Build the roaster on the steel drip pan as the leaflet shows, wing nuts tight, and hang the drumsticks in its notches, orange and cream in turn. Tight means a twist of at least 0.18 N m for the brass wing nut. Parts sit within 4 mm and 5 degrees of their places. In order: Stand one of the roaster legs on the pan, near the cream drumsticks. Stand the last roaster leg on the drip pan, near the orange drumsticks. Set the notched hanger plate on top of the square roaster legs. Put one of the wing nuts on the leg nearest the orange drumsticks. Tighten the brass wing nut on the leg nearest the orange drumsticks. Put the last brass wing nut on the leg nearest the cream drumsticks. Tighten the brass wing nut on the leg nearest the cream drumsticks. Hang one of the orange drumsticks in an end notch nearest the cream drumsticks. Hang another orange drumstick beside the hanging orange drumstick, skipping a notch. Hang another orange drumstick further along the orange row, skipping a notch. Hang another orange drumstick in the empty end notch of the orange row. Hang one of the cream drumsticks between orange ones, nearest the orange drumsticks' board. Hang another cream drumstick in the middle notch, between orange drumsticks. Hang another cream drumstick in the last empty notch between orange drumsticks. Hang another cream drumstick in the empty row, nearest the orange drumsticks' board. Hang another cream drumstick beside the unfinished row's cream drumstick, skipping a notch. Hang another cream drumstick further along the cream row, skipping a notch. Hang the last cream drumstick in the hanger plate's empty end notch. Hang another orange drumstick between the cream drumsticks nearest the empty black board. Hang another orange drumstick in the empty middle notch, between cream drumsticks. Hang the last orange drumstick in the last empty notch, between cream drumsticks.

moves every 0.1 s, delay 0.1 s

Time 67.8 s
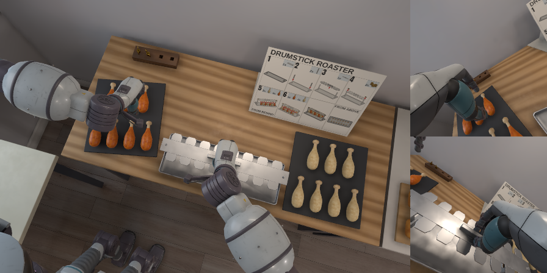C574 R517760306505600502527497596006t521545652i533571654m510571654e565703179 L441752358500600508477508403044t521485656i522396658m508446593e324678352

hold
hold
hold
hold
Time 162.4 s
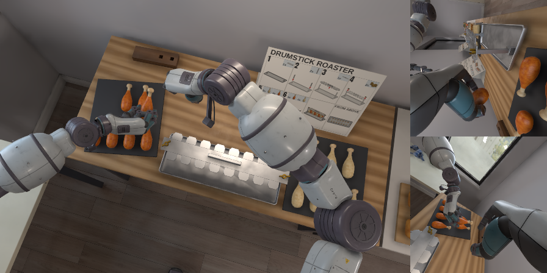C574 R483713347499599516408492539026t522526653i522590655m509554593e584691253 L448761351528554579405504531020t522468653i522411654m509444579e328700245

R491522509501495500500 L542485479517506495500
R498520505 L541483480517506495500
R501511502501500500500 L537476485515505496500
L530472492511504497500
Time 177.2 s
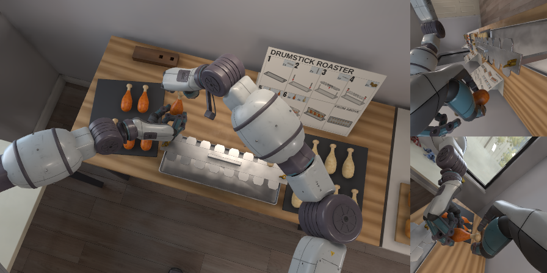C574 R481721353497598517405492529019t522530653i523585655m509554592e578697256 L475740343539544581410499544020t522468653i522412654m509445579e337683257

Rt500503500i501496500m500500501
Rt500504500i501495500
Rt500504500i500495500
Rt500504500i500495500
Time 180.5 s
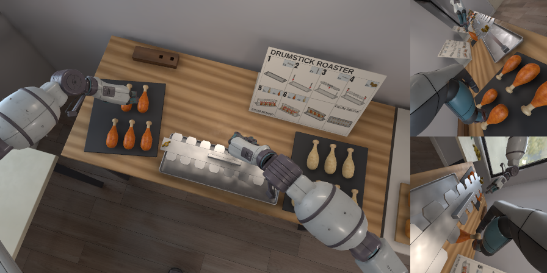C574 R535756322518577561404500528009t521537653i524575655m509556578e630716204 L423773370504595531401501511032t521478653i521406655m509446592e346687266

L494523505
L499512500
hold
R501499499
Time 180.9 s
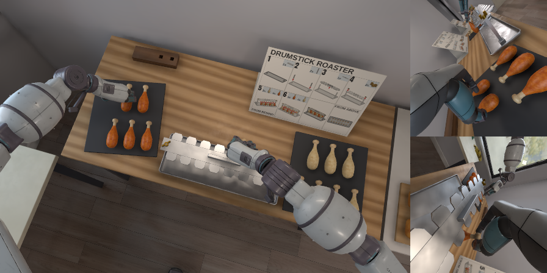C574 R534757321518577561404500528009t522537653i524575655m509556578e631717203 L419783373502597526400499509032t521478653i521406655m509446592e351691270

L500500500
hold
hold
R499500500
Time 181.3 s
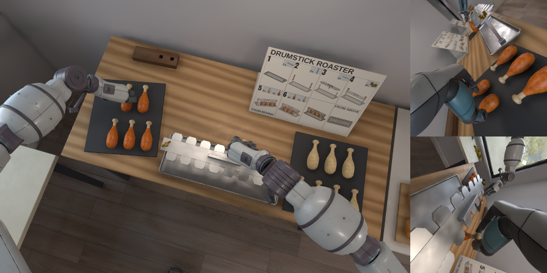C574 R535757320518577561404500528009t522537653i524575655m509556578e631717203 L419783373501597526400499509032t521478653i521406655m509446592e351690270

R499500500 L499500500
hold
hold
hold
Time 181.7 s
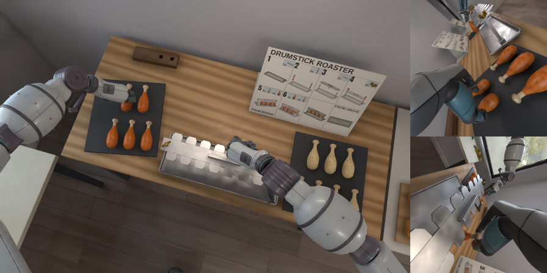C574 R534757320518577561404500528009t522537653i524575655m509556578e631717203 L419783373501597526400499509032t521478653i521406655m509446592e351690270

R499501494 L500506501500499500500
R498503486 L499512501
R496504480 L498520500499499499500
R494502478 L498524500500499499500
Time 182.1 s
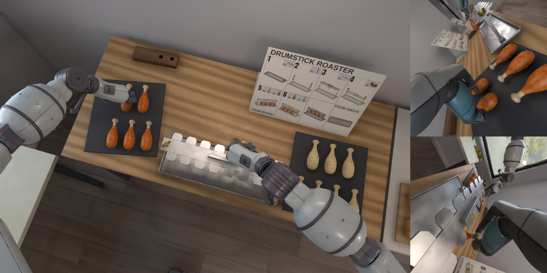C574 R534758318518577561404500528009t522537653i524575655m509556578e631718201 L419786374501597526400499508032t521478653i521406655m509446592e351692270

R494502480 L498524499e504509503
R496502486t502509498i501492497 L499517500t500499500i500503500
R498501493t500503499i500497499 L500509501t501495500i501506500
R499501497t500499500i500501500 L500505499i501506500
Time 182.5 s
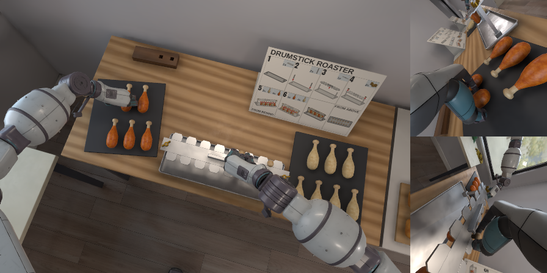C574 R532759310518577561404500528009t522537653i524576655m509556578e633719197 L418794374502597526400500507031t521478653i521406655m509446592e353696271

Lt500495500i501506500
R500500500t500499500i500501500 Lt500496500i500501500
Ri500501500 Lt500496500i500499500
R500499500t500497500i500503500 L500501500t500500499i500502500
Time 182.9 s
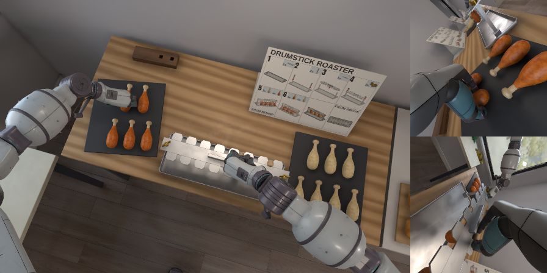C574 R532759309518577561404500528011t522535653i524577655m509556578e633719197 L418796374502597526400500507023t522473653i522412655m509446592e353697271

R499493500t500495500i499508500m500499503 Lt500496499i501507499m500500499
R499484500t500496500m500500505 Lt500492498i501512498m500500496
R498475498t499499500i499504500m500500507 Lt501489498i502513497
R495470496m500500507 L499499500m500500496
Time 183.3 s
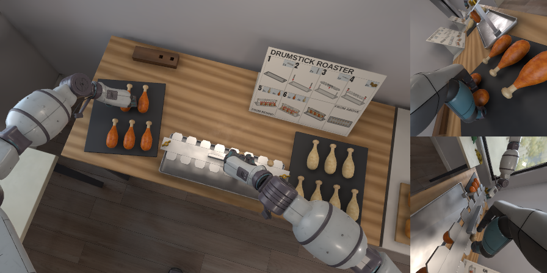C574 R532756309518577561404500528018t522531653i523584655m509555581e633718197 L418796374502597526400500507021t521472653i523414655m509446591e353697271

R484470499499500501500 L499492501t501488498m500500496
R472474504497500501500t500499500i500501500e488488529 L500483500m500500496
R463479511495500501500m500500503e480489540 L504473495505501498500m500500496
R458480516494500502500e474491544 L506467488510502497500m500500496
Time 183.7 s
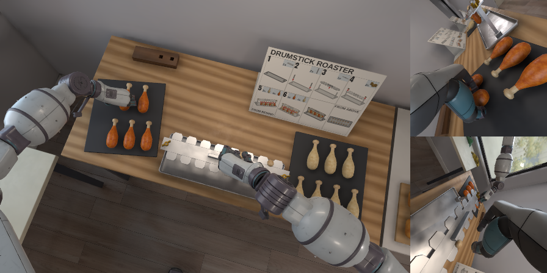C574 R525744309517578560404499528019t521531653i523585655m509555588e631713204 L418792374502597526400500507021t522472653i523415655m509446585e352695271

R454478517495500503500t500499500m500500503e470491546 L508470480514504496500
R452477516495500502500t500499500i500501500m500500502e467489546 L511478476517505496500i501511498m500500496
R452479514495500502500m500500502e465490543 L512484474518505495500
R452477515496500502500t500499500e464487540 L513481476518505494500
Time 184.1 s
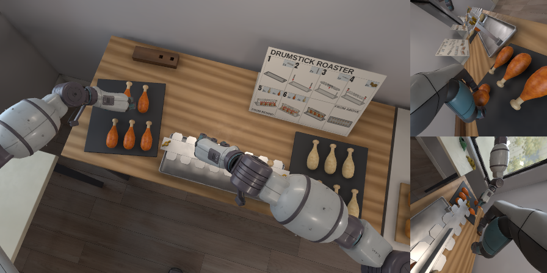C574 R506735315514584553404499528020t521530653i523586655m509555591e618709224 L422781367507589544401502512021t522472653i523415655m509446581e340692259

R454481515495500502500t500499500i499501500 L512485475517505495500m500499499
R454481516495500503500t500499500 L513486476518505495500
R454479516496500503500t500498500i499501500 L512485476519505494500
R455481514496500502500t500499500 L511486475518506494500
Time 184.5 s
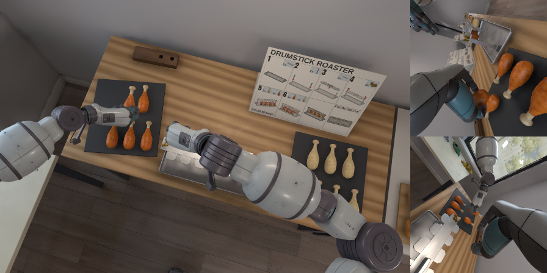C574 R485726322511588546404498528022t521529653i522587655m509555592e602703241 L428772357517574566402505520021t522471653i523414655m509445579e329694246

R459482513496499502500t500498500i500501499e464486524 L510487478516505495500
R464484512496500502500e468487520 L510488481514504496500
R471487510497500502500i500501500e473490516 L510491484512503497500e492505486
R482493506i500502500 L506495490507502498500
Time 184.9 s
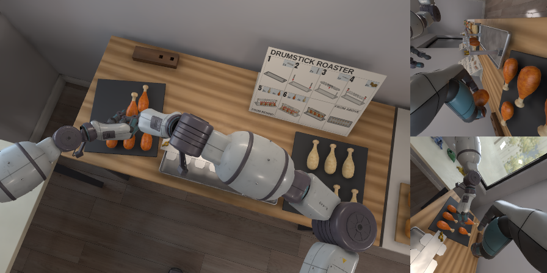C574 R467718328509591540404497528024t521527653i522588654m509555592e585697252 L433766348527554580404506528021t522471653i523414655m509445579e322698236

R492495503500500501500 L504495496504502498500
R496497502 L503498496503502499500
R496498502 L502499497
R495497502 L501497498502501499500
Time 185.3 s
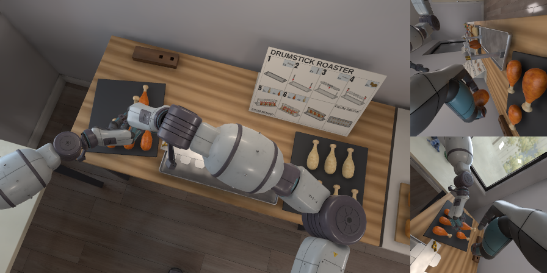C574 R461716329508592538404496528025t521527653i522590654m509555592e580696255 L435764345530547583405505531021t522471653i523414655m509445579e321699233

R494497502499500500500 L501499497502501499500
R494498502 L501499496502500499500
R494498502 L502498497503500499500
R495498502500500501500 L502499497
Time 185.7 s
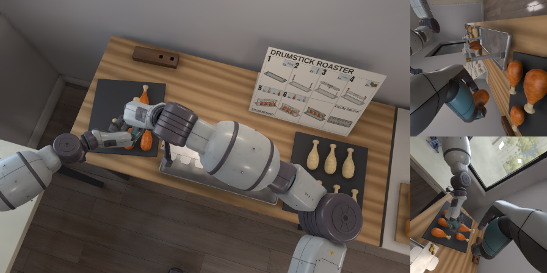C574 R459715330508592537404496528025t521527653i522590654m509555592e577695256 L436763344531544584405506532021t522471653i523414655m509445579e320700232

R496498502 L501498496502501500500
R496498502499500501500 L502497497503501500500
R495497502 L503498497503501499500e499511495
R494498502 L504499497502501499500e499515494
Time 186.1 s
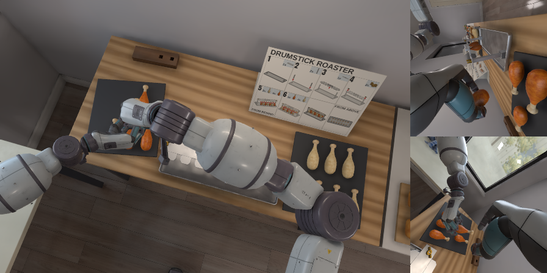C574 R457714331507593537404495528025t521527653i522590654m509555592e575695257 L436762343532541585406505533021t522471653i523414655m509445579e320702230

R494498502 L503499497502501499500e499514494
R495498502499500500500 L502499496502501499500e499512494
R495497502 L500498497503500500500e498512492
R495500503 L500496496504500499500e498512491
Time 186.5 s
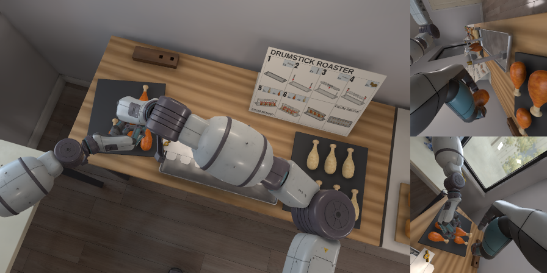C574 R454713332506593536404496528025t521527653i522590654m509555592e573694258 L438762341534538586406505534021t522471653i523414655m509445579e319707228

R494505504499500500500 L503496493506501498500e498514490
R493507506 L506494491507502498500e498515489
R493508507499500501500 L507494491507502498500e500518490
R493508507 L506493492508502498500e500519489
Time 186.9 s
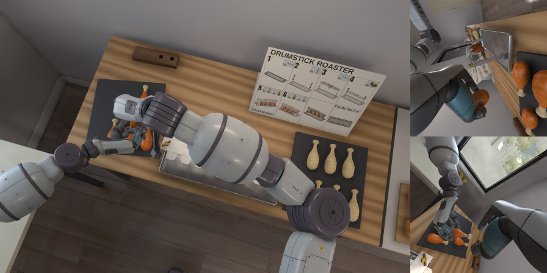C574 R452715334506594535404496528025t521527653i522590654m509555592e570694259 L439760339535531588407504536021t522471653i523414655m509445579e319713224

R496508505 L507493490509502498500e501526486
R499508503 L507492489509502498500e502534481
R501509503 L506492488509503497500e505539479
R501508503 L506489488510503497500e507539479
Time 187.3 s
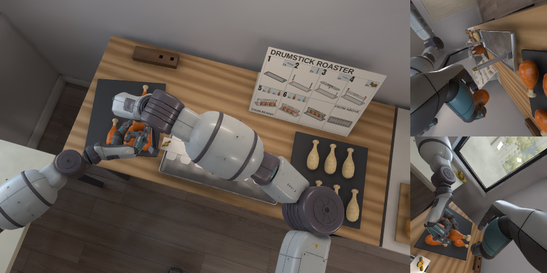C574 R450718336506594534404495529025t521527653i522590654m509555592e568697260 L442756335539519590408502539021t522471653i523414655m509445579e319724218

L507484489511502497500e509539480
L509477492511502497500e511537485
L506475497507502498500e508522494
L503480501503501499500e503506501
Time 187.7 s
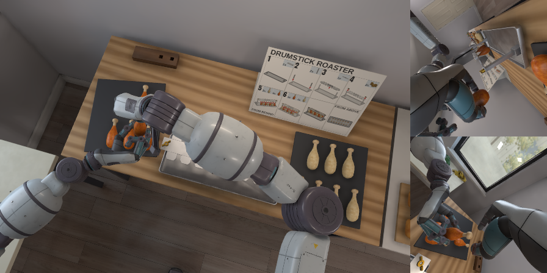C574 R450721337505594534404495528025t521527653i522590654m509555592e568698260 L445748330543503590410499543021t522471653i523414655m509445579e322739209

L501487502e501500502
Le501500501
L500500500
hold
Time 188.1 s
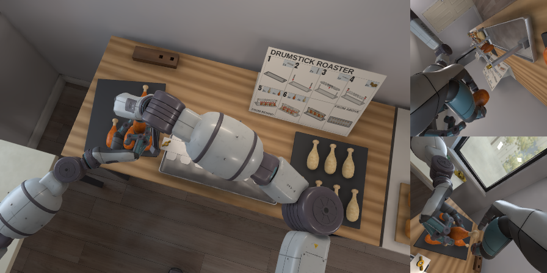C574 R450720337505594534404495529025t521527653i522590654m509555592e568698260 L446742330544500590410499544021t522471653i523414655m509445579e323741210

hold
R500500500
hold
L501499500
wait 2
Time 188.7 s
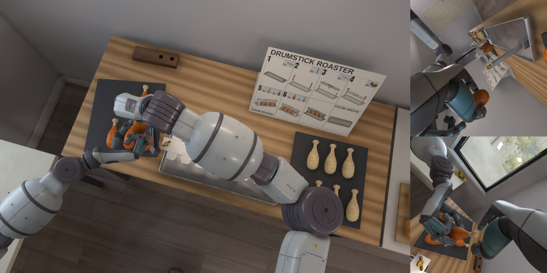C574 R450721337505594534404495529025t521527653i522590654m509555592e568698260 L446742330544500590410499544021t522471653i523414655m509445579e323741210

hold
R497501498t500503500i500498500
R495502496t500505500i500496500
R496502497
R499502499t500504500i500497500
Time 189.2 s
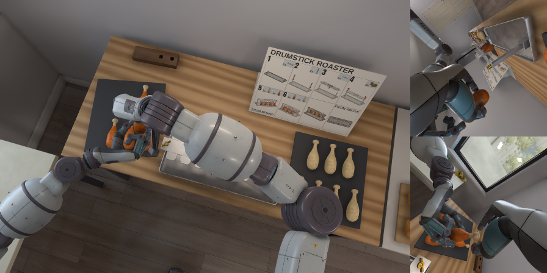C574 R449721336505594534404495529022t521529653i522588654m509555592e567698260 L446742330544500590410499544021t522471653i523414655m509445579e323741210

Rt500503500i500497500
Rt500503500i500497500
Rt500504500i500496500
Rt500504500
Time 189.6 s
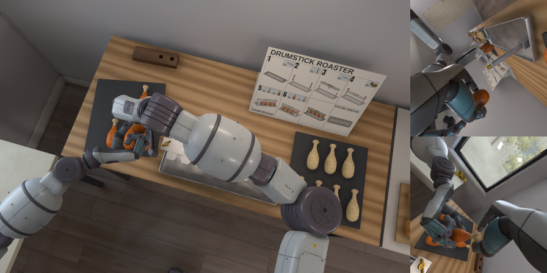C574 R449722336505594534404495529016t521533653i523584654m509555592e567698260 L446742330544500590410499544021t522471653i523415655m509445579e323741210

Rt500498500i500496500
Ri500496500
hold
Ri500496500
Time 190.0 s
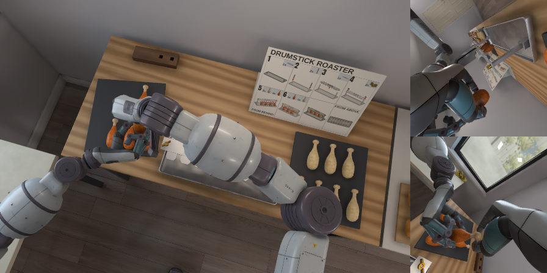C574 R449722336505594534404495529014t521533653i523580655m509555592e567698260 L446742330544500590410499544021t522471653i523415655m509445579e323741210

Ri500496500
Ri500496500
Ri500496500
Ri500496500
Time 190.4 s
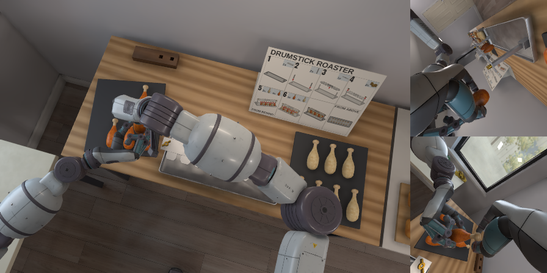C574 R449722336505594534404495529013t521532653i524576655m509555592e567698260 L446742330544500590410499544021t522471653i523415655m509445579e323741210

Rt500504499i500498499
Rt501509498i501495498m500499498
Rt501513498i501491497m500499496
Rt501512498i502490497
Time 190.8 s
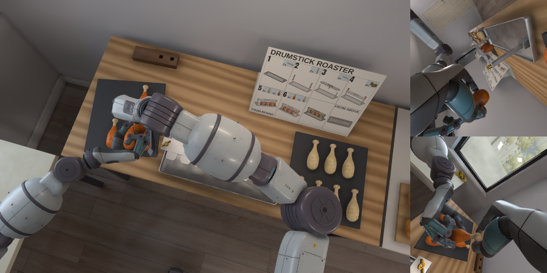C574 R449722336505594534404495529011t521533653i524574655m509555592e567698260 L446742330544500590410499544021t522471653i523415655m509445579e323741210

Ri502489497m500500496
Rt501509498i502490497m500500496
Rt501505499i501494498m500500496
Rt500504499m500500496
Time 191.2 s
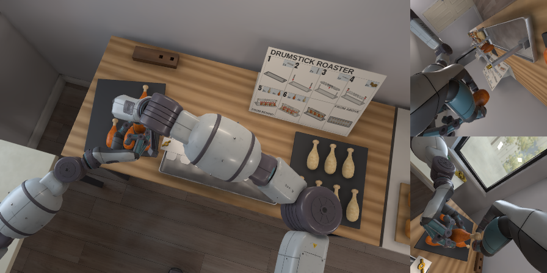C574 R449722336505594534404495529009t521535653i524574655m509554587e567698260 L446742330544500590410499544021t522471653i523415655m509445579e323741210

Ri500495499m500500496
R500500499m500501497
hold
hold
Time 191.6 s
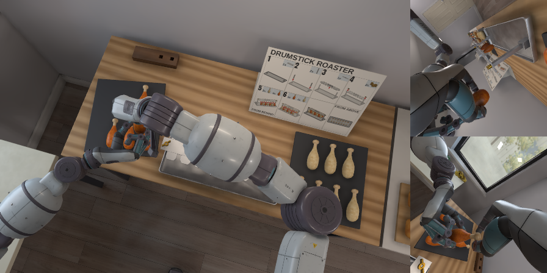C574 R449722336505594534404495529010t521534653i524574655m509554582e567698260 L446742330544500590410499544021t522471653i523415655m509445579e323741210

hold
L500500499t501494499i501506499e500502499
Lt499500500i500501500e501504498
L501500499t500501500i500499500
L500499498
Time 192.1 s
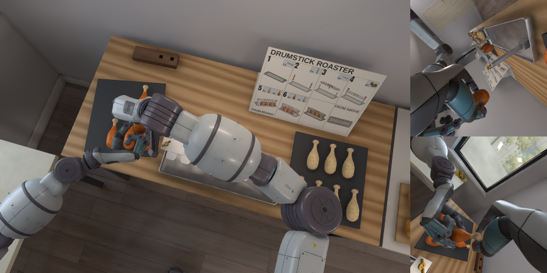C574 R449722336505594534404495529010t521534653i524574655m509555581e567699260 L446742330544500590410499544022t522472653i523414655m509445579e323742209

L497500493t500501500i500499500e500504491
L493500486t500501500i500499500e499509481
L487502475499500501500t500505500i499495500m500500501e498512468
R501500499 L482505468497499501500t500501500i500498500m500501505e498514458
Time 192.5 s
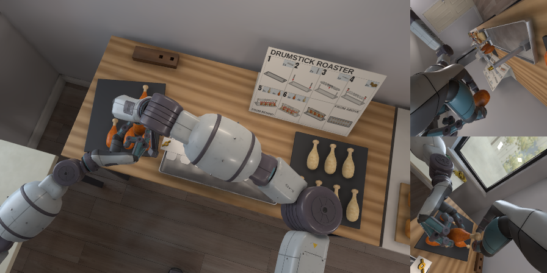C574 R449722336505594534404495528010t521534653i524574655m509555581e567698260 L445742327544500590410499544025t522474653i522412655m509445579e323743205

R506499499 L480507478492497502500t499503500i499496500m500502509e494500469
R514502498501500499500 L480512495487495504500t499500500i500500499m500502509e485473492
R528507500502500499500 L482514506484494505500t499504500i499496499m500500508e478448510
R541511502503500499500 L483516510483494505500t500501500i500499500e478437518
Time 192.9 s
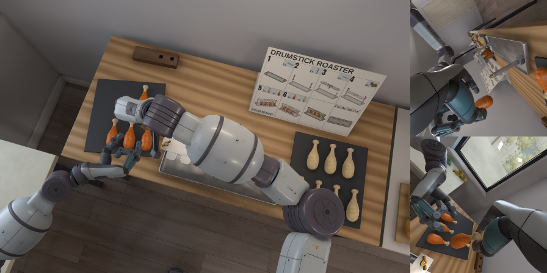C574 R451722335506594535404495528010t521535653i524574655m509555581e570699259 L436746318540512591409501540028t521476653i522408655m509447587e319742194

R549511501503500498500t501505499i501494498 L484516510483494504500t500504500i500496500m500499503e483435522
R551510498503500498500 L484515510484494504500t500501500i500499500
R549510497504500498500 L482515511484494505500i500499500
R547512497504500498500e536506477 L482517511483494505500m500500501
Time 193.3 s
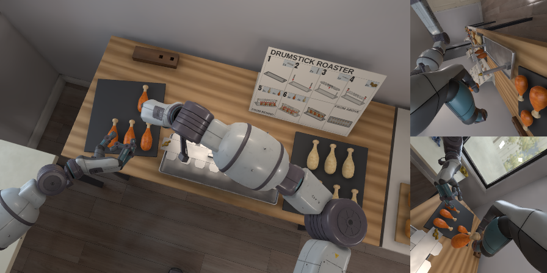C574 R471726336508592540404496528009t521535653i524573655m509555581e586703252 L428754323531537588405504532033t521479653i522405654m509446592e312716202

R548512497503500497500 L482518512483494505500
R551513498503500497500t501506499 L482518512483494505500t500499500
R551515499504500498500t500506499 L482518512483494505500
R549516500504500498500 L483517513483494505500i500501500
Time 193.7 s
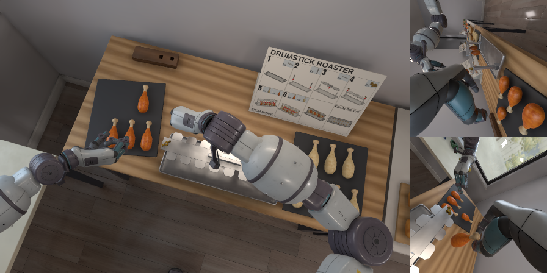C574 R492732335511589545404498528009t522535653i524573655m509555581e601706241 L420763327521559578403504523033t521479653i522405655m509446593e312700211

R540526500504500497500e524511476 L483518512483494505500t500497500i500503500
R527536499504500497500e518515480 L482519512483494505500t500499500i500501500
R512544495504500498500e511522483 L482524511484495505500
R502544490503500498500e506524486 L484527511485495505500
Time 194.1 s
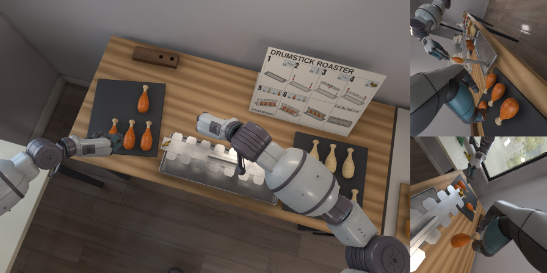C574 R510743334514585551404499528009t521535653i524573655m509555581e612712230 L412771331510578562401502513030t521477653i522407655m509446593e315691221

R497532487502500499500e504518490 L490525508490496504500
R496519485e503511493 L495521503
R496506489 L498512500
hold
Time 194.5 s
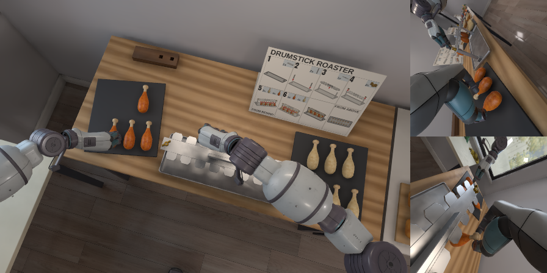C574 R510757330515583553404500528009t521535653i524573655m509555581e614720225 L407783334503587549400499508031t521477653i522406655m509446593e320685231

hold
hold
hold
hold
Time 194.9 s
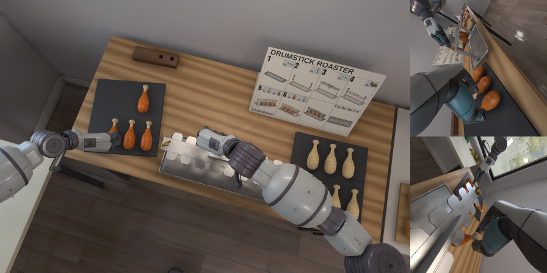C574 R509757329515583553404500528009t521535653i524573655m509555581e615720225 L407783334503587550400499508031t521477653i522406655m509446593e320684231

hold
R500498499
hold
hold
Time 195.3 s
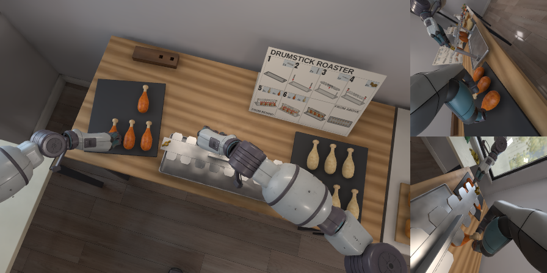C574 R509757329515583553404500528009t521535653i524573655m509555581e615720225 L407783334503587550400499508031t521477653i522406655m509446593e320684231

hold
R500500499499500500500 L499505500500500499500
R499500497497500501500 L498512501500499499500
R498501492495500502500 L498520501500498499500
